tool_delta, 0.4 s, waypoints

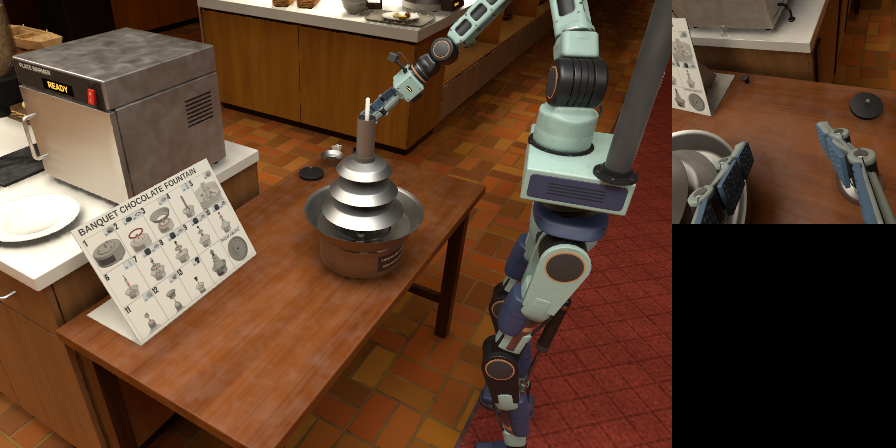R 100 608 1506, -71 70 3, 5 0 100, 72. Base. Camera 923, 1 54 84, 100 -1 0

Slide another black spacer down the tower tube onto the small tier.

R454633557467500533495 B500500500
